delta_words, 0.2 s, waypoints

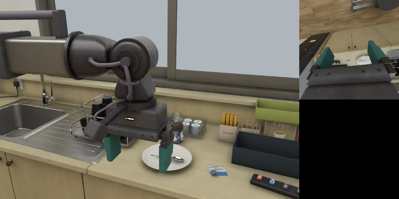R -24 254 414, 0 100 -1, -92 1 39, 94. Camera 565, -1 33 95, 100 2 0

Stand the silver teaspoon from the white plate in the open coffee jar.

R right 21 away 34 tipnear 5 ccw 8 tipright 1 close 9
